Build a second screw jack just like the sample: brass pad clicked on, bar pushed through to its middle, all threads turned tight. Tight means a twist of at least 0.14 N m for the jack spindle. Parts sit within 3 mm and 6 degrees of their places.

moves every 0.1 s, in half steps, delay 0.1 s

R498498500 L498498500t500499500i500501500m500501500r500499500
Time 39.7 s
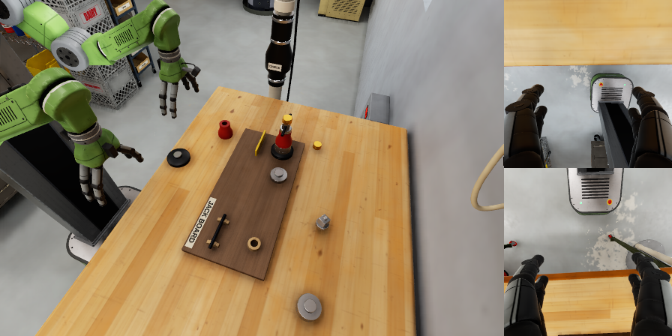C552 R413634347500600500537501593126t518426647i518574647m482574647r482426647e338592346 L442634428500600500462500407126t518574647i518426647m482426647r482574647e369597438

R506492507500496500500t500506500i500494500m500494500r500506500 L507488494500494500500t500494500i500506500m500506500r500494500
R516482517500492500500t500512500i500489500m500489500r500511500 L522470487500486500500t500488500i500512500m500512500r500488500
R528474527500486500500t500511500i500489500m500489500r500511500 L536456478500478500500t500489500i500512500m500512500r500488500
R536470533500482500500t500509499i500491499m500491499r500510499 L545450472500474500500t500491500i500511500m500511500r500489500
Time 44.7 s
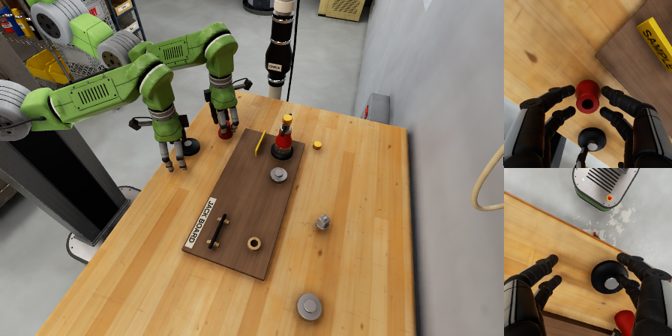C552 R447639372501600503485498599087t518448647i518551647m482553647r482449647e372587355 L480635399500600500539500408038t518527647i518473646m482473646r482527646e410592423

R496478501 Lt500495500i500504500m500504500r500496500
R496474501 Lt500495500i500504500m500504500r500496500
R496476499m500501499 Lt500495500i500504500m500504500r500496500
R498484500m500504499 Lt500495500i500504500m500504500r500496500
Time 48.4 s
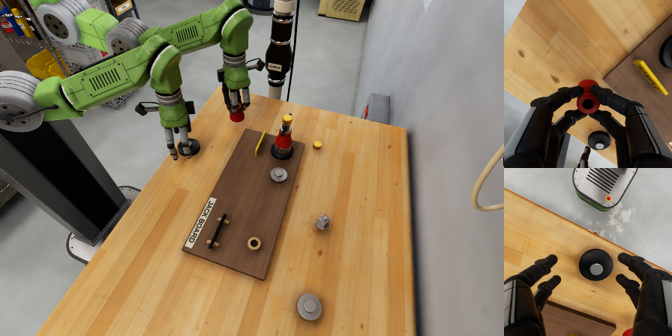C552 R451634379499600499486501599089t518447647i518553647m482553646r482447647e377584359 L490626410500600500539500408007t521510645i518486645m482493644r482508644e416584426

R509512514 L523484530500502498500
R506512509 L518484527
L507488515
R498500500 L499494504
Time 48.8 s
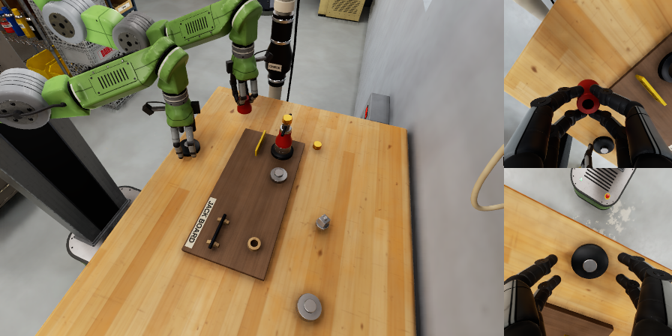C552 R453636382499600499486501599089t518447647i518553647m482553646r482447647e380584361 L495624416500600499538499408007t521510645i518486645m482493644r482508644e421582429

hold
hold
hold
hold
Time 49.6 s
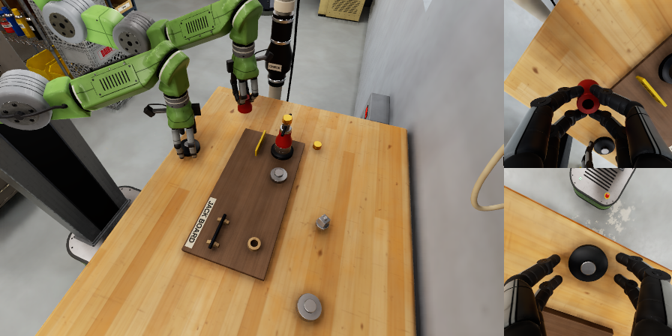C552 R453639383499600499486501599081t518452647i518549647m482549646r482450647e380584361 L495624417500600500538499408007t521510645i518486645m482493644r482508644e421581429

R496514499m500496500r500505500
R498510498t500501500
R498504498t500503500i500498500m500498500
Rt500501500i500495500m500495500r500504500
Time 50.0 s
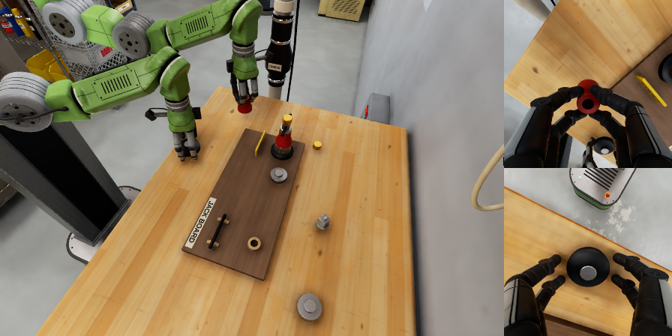C552 R453642383499600499486500599076t518453647i518545647m482545646r482455647e379586361 L495624417500600500538499408007t521510645i518486645m482493644r482508644e421581429

Rt500511499i500482498m500482498r500517498
Rt500520497i500470494m500470494r500531494
Rt500501500i500499500m500500501r500501500
Rt500500501i500500501m500500501r500501501
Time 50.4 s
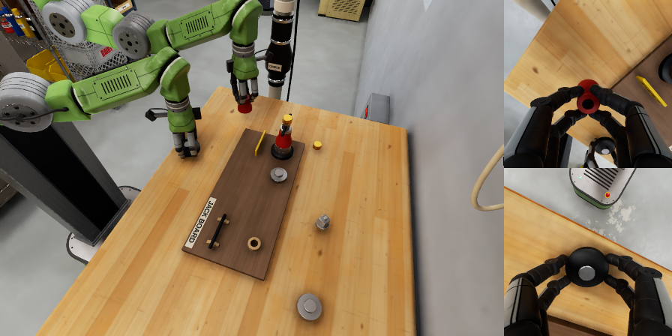C552 R453642383499600499486501599057t519462646i518535646m482534646r482463646e379586361 L495624417500600500538499408007t521510645i518486645m482493644r482508644e421581429

R496500499t500511499i500484498m500485498r500517498
Rt500524494i500467490m500467490r500534490
Rt500530491i500458483m500458483r500543483
hold
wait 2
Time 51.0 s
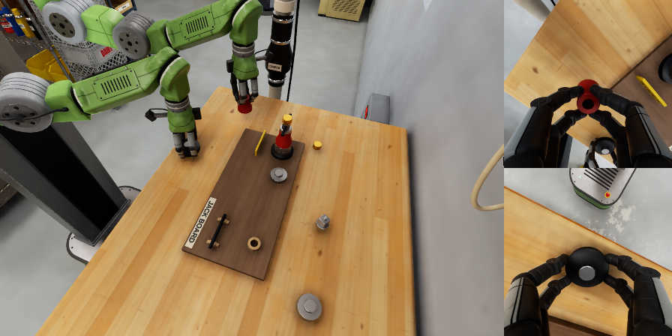C552 R453642383499600499486501599052t519465646i518533646m482532646r482466646e379586361 L495624417500600500538499408007t521510645i518486645m482493644r482508644e421581429

R498494498
R498490498
R498480498
R496470501
R496464501
R496460501
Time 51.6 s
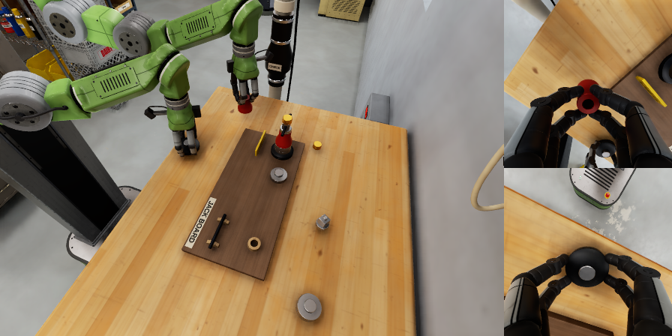C552 R453640383499600499486500599052t519465646i518533646m482532646r482466646e379585361 L496624417500600500538499408007t521510645i518486645m482493644r482508644e421581429

R496460499
R496468499
R498482498
hold
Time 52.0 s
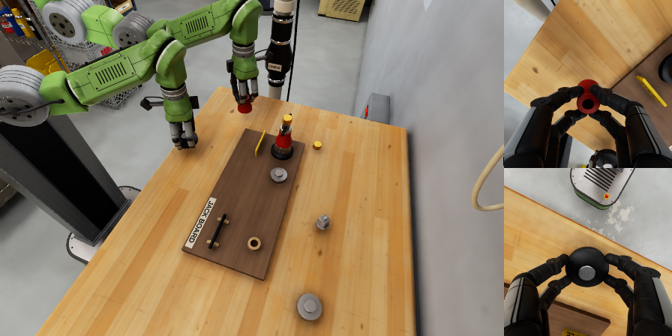C552 R453633383499600499486500599052t519465646i518533646m482532646r482466646e379582361 L495624417500600500538499408007t521510645i518486645m482493644r482508644e421581429

hold
hold
R490494484
R486492464500504498500
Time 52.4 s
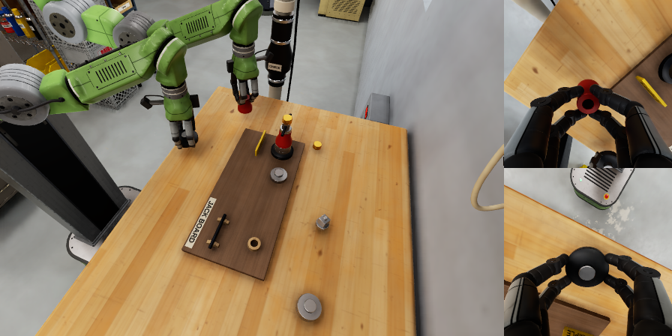C552 R453632383499600499486500599052t519465646i518533646m482532646r482466646e380581361 L495624417500600500538499408007t521510645i518486645m482493644r482508644e421581429

R481490449500506498500 L496494499
R477490442500506500500
R477490440500506500500
R477490442500506500500
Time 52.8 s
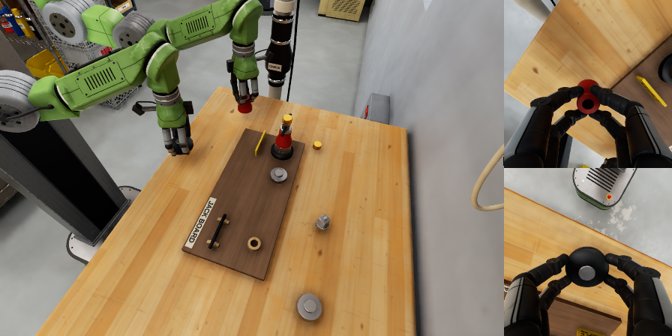C552 R450631374500600499489501599051t519465646i518533646m482532646r482466646e375583357 L495624417500600500538499408007t521510645i518486645m482493644r482508644e421581429

R480490447500506500500
R482492457
R489494476500502500500
R494494491
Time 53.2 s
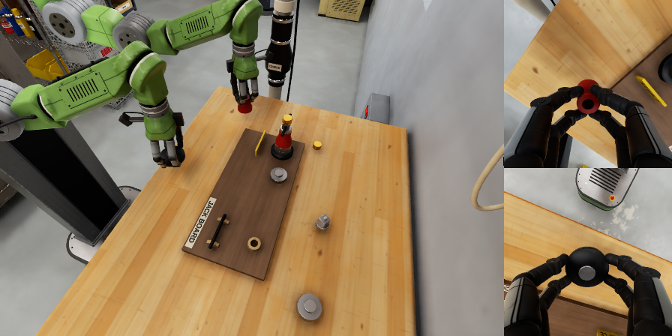C552 R447630363500600500493500600051t519465646i518533646m482532646r482466646e371584352 L495624417500600500538499408007t521510645i518486645m482493644r482508644e421581429

hold
hold
hold
hold
L494494499 B501499500
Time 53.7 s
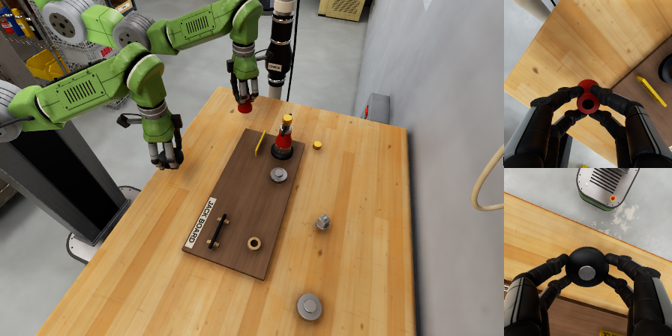C552 R446629362500600500493500600051t519465646i518533646m482532646r482466646e371584352 L496624417500600500538499408007t521510645i518486645m482493644r482508644e421581429

B502499501
L494496499 B502498502
L494496501 B503498502
L491496504 B504498502
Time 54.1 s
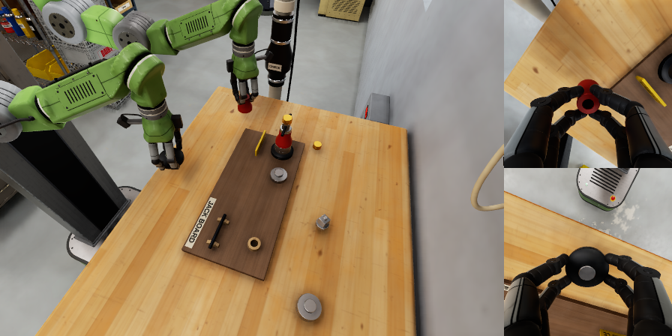C552 R447629361500600500493500600051t519465646i518533646m482532646r482466646e371584351 L495624417500600500539499408007t521510645i518486645m482493644r482508644e421582429

L490494502 B504497502
L490496502500502500500 B505496502
L488494502 B506496503
L488494502 B506496504
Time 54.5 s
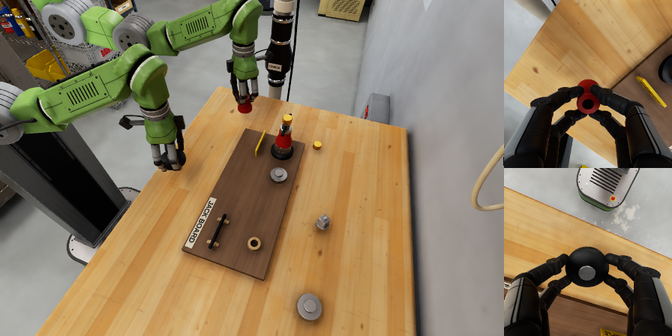C552 R448629360500600500493500600051t519465646i518533646m482532646r482466646e373584350 L495624417500600499539499408007t521510645i518486645m482493644r482508644e421582428

L489496504500502500500 B506495504
Ri501459483m501460484r501542484 L489496506 B507495504
Ri501459483m501460484r501542484 L487496507 B508495504
Ri501459483m501460484r501542484 L485496505500502500500 B509494504
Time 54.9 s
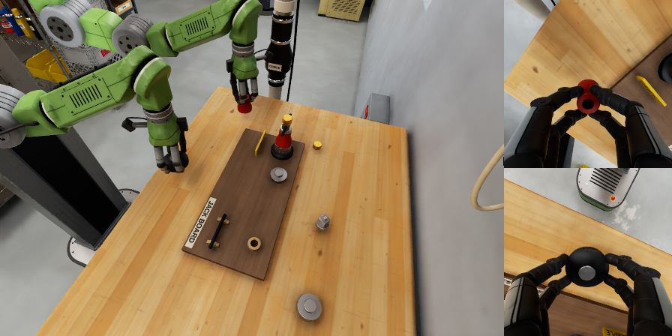C552 R450629359500600500491500600051t519465646i518533646m482532646r482466646e375584347 L495624417500600499539499408007t521510645i518486645m482493644r482508644e421582427

Ri501459483m501460483r501541483 L485494505 B509494505
Ri501459483m501460483r501541483 L485496505500502500500 B510494505
Ri501459483m501460484r501541484 L485494507 B510493505
Ri501459483m501460484r501541484 L483496509500502500500 B510492506
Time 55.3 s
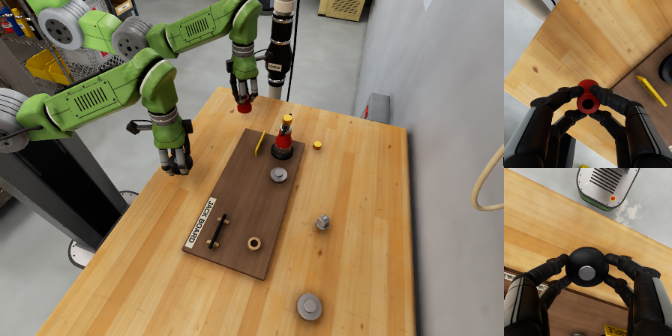C552 R454630357500600500490500600051t519465646i518533646m482532646r482466646e378584344 L495624417500600499539499408007t521509645i518486645m482493644r482508644e421583425

Ri501459483m501460484r501541484 L483496507 B511492507
R496496499i501459483m501460484r501541484 L483494507502504500500 B512492506
Ri501459483m501460484r501541484 L483494507 B512492506
Ri502459483m502460484r502541484 L483496507500502502500 B512492507
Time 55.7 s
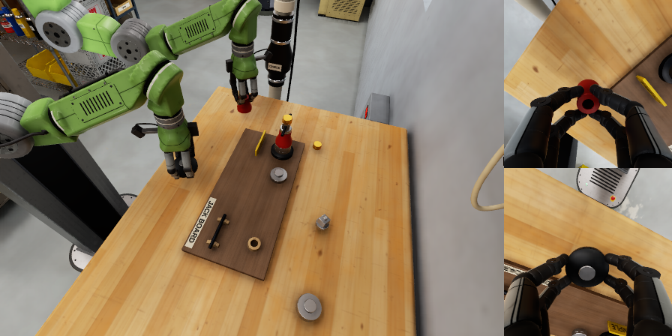C552 R457629354500600500489500599051t519465646i518533646m482532646r482466646e383584340 L495624417501600499539499408007t521509645i518486645m482493644r482508644e421584423

Rt499528491i502459483m502460484r502541484 L481496509500502500500 B512492507
Ri502459483m502460484r502541484 L479496509500504500500 B513491507
Ri502459483m502460484r502541484 L479496509 B513491507
Ri502459483m502460483r502541484 L481494509500502500500 B514491507
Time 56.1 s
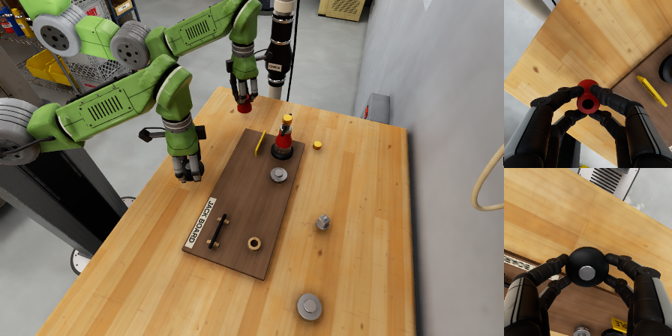C552 R462630351500600500486500599051t519465646i518533646m482532646r482466646e387584336 L495624417500600499539499408007t521509645i518486645m482493644r482508644e420584420

Ri502459483m502460483r502541484 L481496509500504500500 B514490507
Ri502459483m502460483r502541484 L479496511 B514490508
Ri502459483m502460483r502541484 L479496509500502500500 B514490508
Ri502459483m502460483r502541484 L479494509500502500500 B515490508
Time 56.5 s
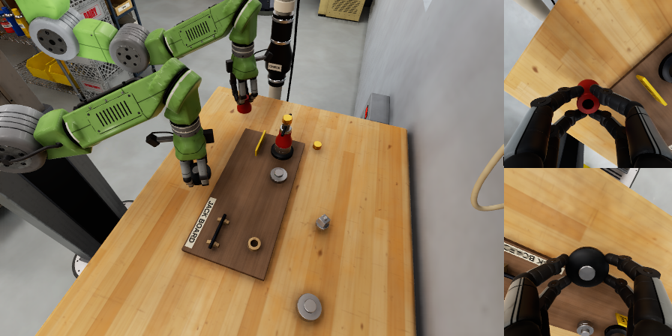C552 R467630348500600500484500599051t519465646i518533646m482532646r482466646e393584331 L495624417500600499539499408007t521509645i518486645m482493644r482508644e421585417

Ri502459483m502460483r502541484 L479496510500504500500 B515490508
Ri502459483m502460483r502541484 L479496510 B515490508
Ri502459483m502460483r502541484 L479496510502504500500 B514490508
Ri502459483m502460483r502541484 L479496510 B515490508
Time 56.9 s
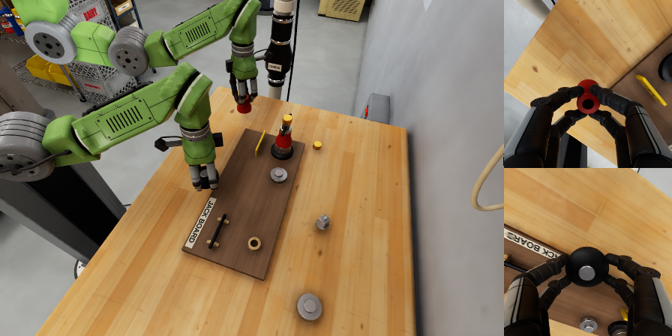C552 R472630345500600500482500598051t519465646i518533646m482532646r482466646e399584327 L495624417500600499539499408007t521509644i518486645m482493644r482508644e421585413

Ri502459483m502460483r502541484 L479496510500504500500 B515490508
Ri502459483m502460483r502541484 L479496510 B515490508
Ri502459483m502460483r502541484 L479496510500502500500 B514490508
Ri502459483m502460483r502541484 L479496510500504500500 B515490508
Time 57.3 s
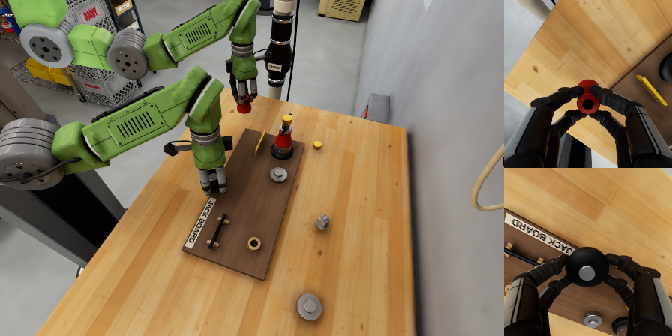C552 R478630342500600500480500598051t519465646i518533646m482532646r482466646e404584322 L495624417501600499539499408007t521509644i518486645m482493644r482508644e421585410

Ri502459483m502460483r502541484 L479494509 B515490508
Ri502459483m502460483r502541484 L479496509 B515490508
Ri502459483m502460483r502541484 L480496509500504500500 B514490508
Ri502459483m502460483r502541484 L480496509 B514490508
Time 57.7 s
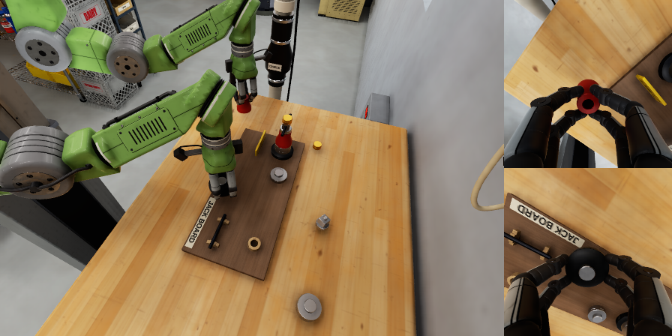C552 R483630340500600500477500597051t519465646i518533646m482532646r482466646e411584318 L495624417501600499539499408007t521509644i518486645m482493644r482508644e421585406

Ri502459483m502460483r502541484 L480496509 B514490507
Ri502459483m502460483r502541484 L480494509502502500500 B514491507
Ri502459483m502460483r502541484 L480496509502504502500 B513491507
Ri502459483m502460483r502541484 L480496511500504502500 B513491507
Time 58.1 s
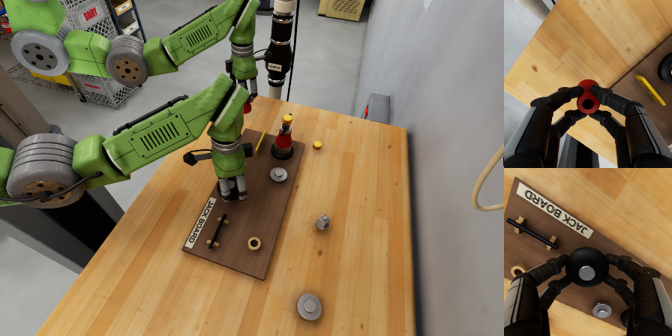C552 R489630337500600500475500597051t519465646i518533646m482532646r482466646e416584313 L495624416501600500539499408007t521509644i518486645m482493644r482508644e422585402

Ri502459483m502460483r502541484 L480496510 B513491507
Ri502459483m502460483r502541484 L482496506500502500500 B512492507
Ri502459483m502460483r502541484 L484496506 B512492507
Ri502459483m502460483r502541484 L482496508500504500500 B511492506
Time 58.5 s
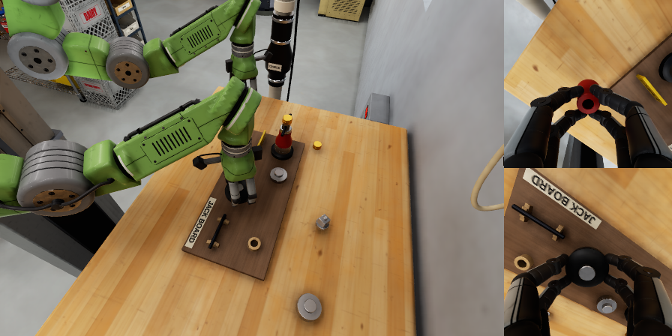C552 R494630335500600500473500596051t519465646i518533646m482532646r482466646e422584310 L495624417500600499539500408007t521509644i518486645m482493644r482508644e423585399

Ri502459483m502460483r502541484 L482496508 B511492506
Ri502459483m502460483r502541484 L484496506 B511492506
Ri502459483m502460483r502541484 L484496506500502498500 B511493506
Ri502459483m502460483r502541484 L486496504 B509493505
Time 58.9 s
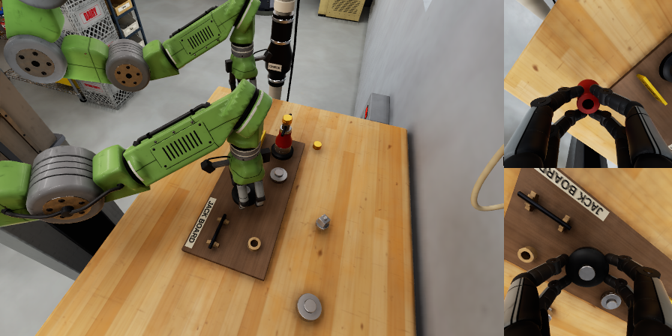C552 R498629333500600500471500596051t519465646i518533646m482532646r482466646e427584306 L494624417500600499539499408007t521509644i518486645m482493644r482508644e424585396

Ri502459483m502460483r502541484 L486496506500502500500 B509494505
Ri502459483m502460483r502541484 L486494506 B509494505
Ri502459483m502460483r502541484 L486496506502502500500 B508495505
Ri502459483m502460483r502541484 L488496504 B507495504
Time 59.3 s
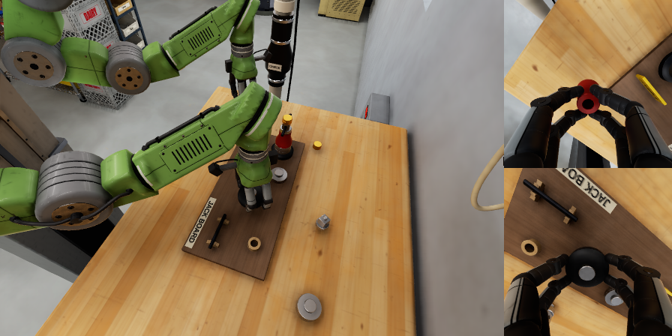C552 R502630332500600500470500595051t519465646i518533646m482532646r482466646e431584304 L494624417500600499539499408007t521509644i518486645m482493644r482508644e424585393

Ri502459483m502460483r502541484 L490496504500502500500 B507495503
Ri502459483m502460483r502541484 L490496502 B507495503
Ri502459483m502460483r502541484 L490496502500502500500 B506496503
Ri502459483m502460483r502541484 L490496502 B505497503
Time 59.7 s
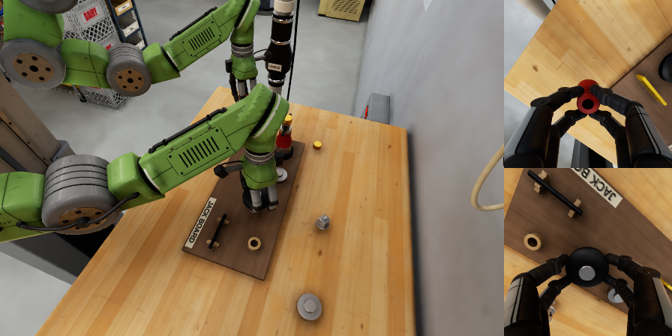C552 R504630331500600500469500595051t519465646i518533646m482532646r482466646e434584302 L495624417500600499539499408007t521509644i518486645m482493644r482508644e425585391

Ri502459483m502460483r503541484 L492496502 B504497503
Ri502459483m503460483r503541484 L492496502 B504497502
Ri503459483m503460483r503541484 L492494502 B503498502
Ri503459483m503460483r503541484 B502498501
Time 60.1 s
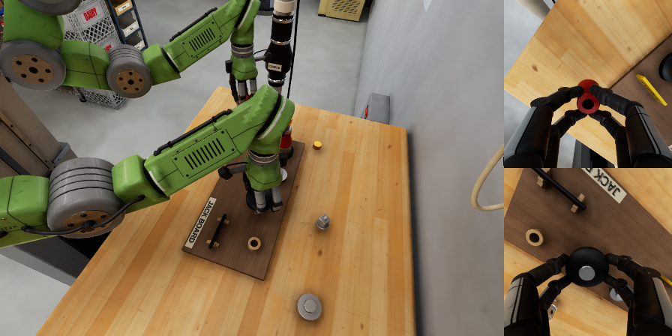C552 R506630330500600500468500595051t519465646i518533646m482532646r482466646e436584301 L495624416500600499539499408007t521509644i518486645m482493644r482508644e426585389

Ri503459483m503460483r503541484 L496496500500502500500 B502499501
Ri503459483m503460483r503541484
Ri503459483m503460483r503541484
Ri503459483m503460483r503541484 L496496498
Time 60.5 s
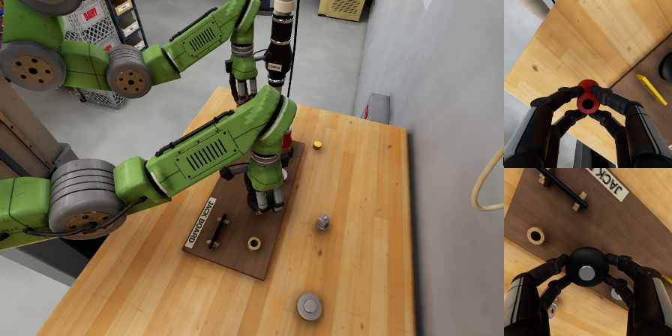C552 R507630330500600500468500595051t519465646i518533646m482532646r482466646e437584301 L495624417500600499539499408007t521509644i518486645m482493644r482508644e426585389

Ri503459483m503460483r503541484
Ri503459483m503460483r503541484
Ri503459483m503460483r503541484
Ri503459483m503460483r503541484
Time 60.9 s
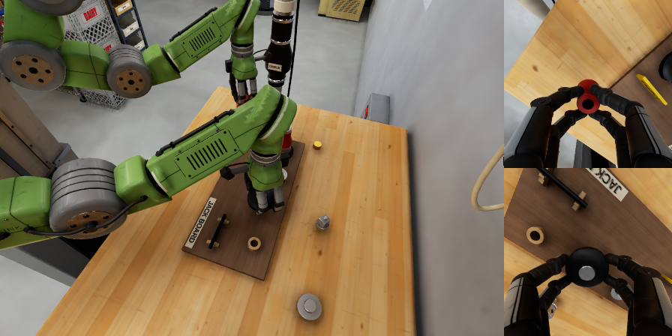C552 R507630330500600500468500595051t519465646i518533646m482532646r482466646e437584301 L494624417500600499539499408007t521509644i518486645m482493644r482508644e426585389

Ri503459483m503460483r503541484
Ri503459483m503460483r503541484
Ri503459483m503460484r503541484
Ri503459483m503460484r503541484
Ri503459483m503460483r503541484
R496498498i503459483m503460483r503541484
R498504498i503459483m503460483r503541484
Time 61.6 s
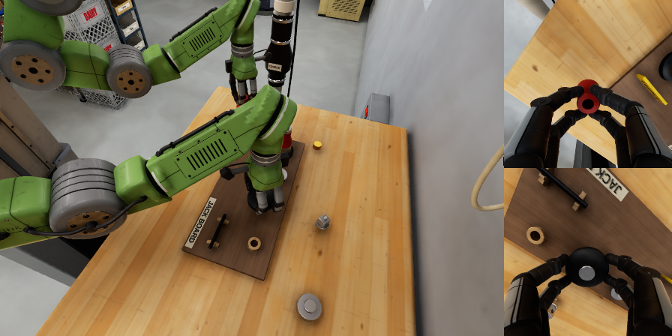C552 R507630330500600500468500595051t519465646i518533646m482532646r482466646e437584301 L494624417500600499539499408007t521509644i518486645m482493644r482508644e426585389

R498510500i503459483m503460484r503541484
R498514500i503459483m503460484r503541484
R498516500i503459483m503460483r503541484
R498518500i503459483m503460483r503541484
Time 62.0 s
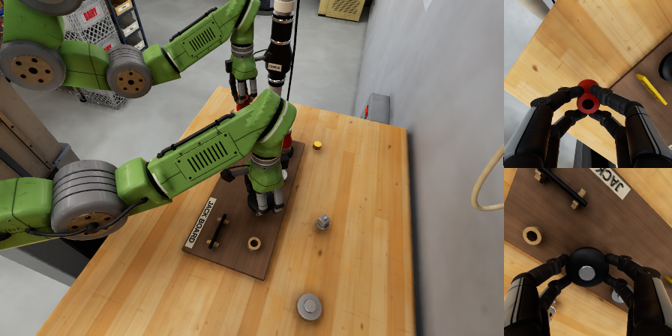C552 R507632330500600500468500595051t519465646i518533646m482532646r482466646e437585301 L494624417500600499539499408007t521509644i518486645m482493644r482508644e426585389

R498518500500502500500i503459483m503460483r503541484
R496518498i503459483m503460484r503541484
R496516498i503459483m503460484r503541484
R496514498i503459483m503460484r503541484
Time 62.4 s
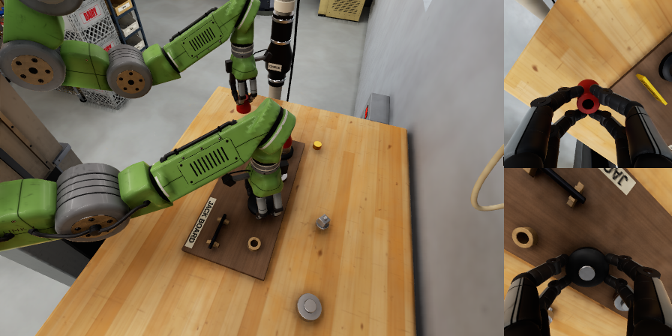C552 R507636330500600500469500595051t519465646i518533646m482532646r482466646e437587301 L494624417500600499539499408007t521509644i518486645m482493644r482508644e426585389

R498508500i503459483m503460483r503541484
Ri503459483m503460483r503541484
Ri503459483m503460484r503541484
Ri503459483m503460484r503541484
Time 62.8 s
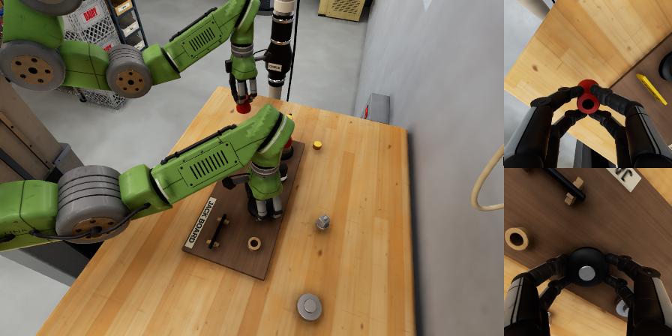C552 R507639330500600500469500595051t519465646i518533646m482532646r482466646e436588301 L494624416500600499539499408007t521509644i518486645m482493644r482508644e426585389

Ri503459483m503460484r503541484
R496502498t499516497i502476494m502476494r502524494
R496500498t500501500i500497500m500498500r500503500
R496498498t500499500i500501500m500501500r500499500
Rt500499500i500501500m500501500r500499500
Rt500499500i500501500m500501500r500499500
Rt500498500i500502500m500502500r500498500
Rt500493500i500509500m500509500r500493500
Rt500493500i500509500m500511500r500493500
Rt499496500i500506500m500508500r500493500
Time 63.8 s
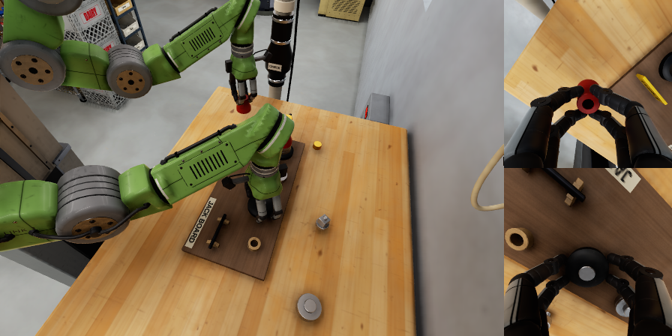C552 R507639330500600500469500595059t519461646i518536646m482535647r482462646e436588301 L494624417500600499539499408007t521509644i518486645m482493644r482508644e426585389

Rt499500500m500503500r500497500
R498492498r500499500
R500474496m500499500
R500458492500502500500r500501500
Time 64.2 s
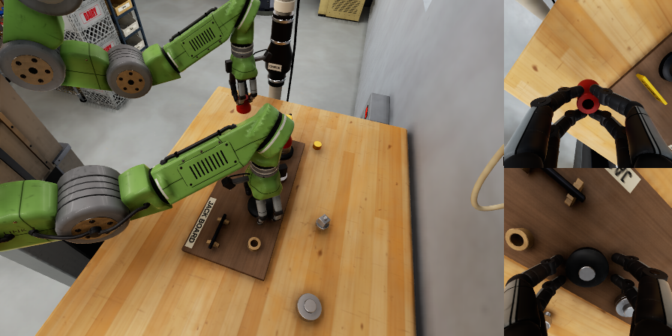C552 R507639330500600500469500595071t518456646i518543647m482544647r482456646e436588301 L494624417500600499539499408007t521509644i518486645m482493644r482508644e426585389

R500452490
R501458484500504500500
R507462474500508500500r500501500
R510468460500510500500
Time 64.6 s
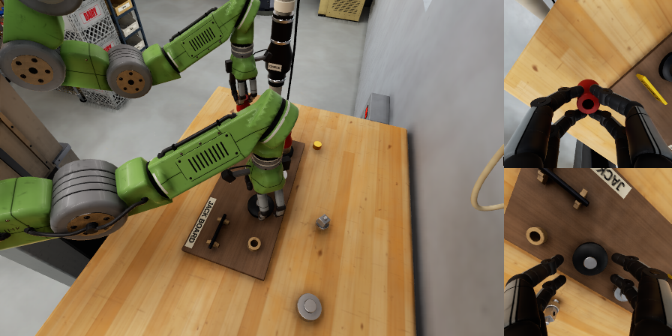C552 R508630328500600500470500595070t518457646i518543647m482543647r482456646e437584300 L494624417500600499539499408007t521509644i518486645m482493644r482508644e426585389

R513472447500510500500
R515476433500512500500
R520480421498512500500
R522486417500512500500
